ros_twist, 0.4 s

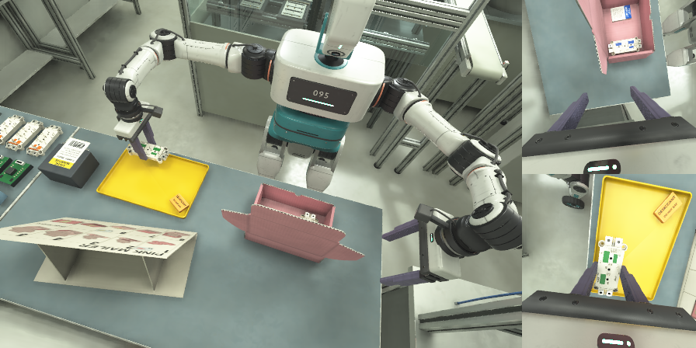R 376 -518 931, 0 0 -100, 100 1 0, 52. L 571 251 1067, 1 -23 -97, -100 2 -1, 100. Base. Camera 837 -46 1701, -53 -8 -84, -27 96 8

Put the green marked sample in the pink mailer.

right_twist: {linear: {x: 0.012, y: 0.086, z: 0.043}, angular: {x: 0.00, y: 0.00, z: -0.13}}
right_gripper: {position: 0.040}
left_twist: {linear: {x: 0.000, y: 0.000, z: 0.000}, angular: {x: 0.00, y: 0.00, z: 0.00}}
left_gripper: {position: 0.100}
cmd_vel: {linear: {x: 0.000, y: 0.000}, angular: {z: 0.000}}
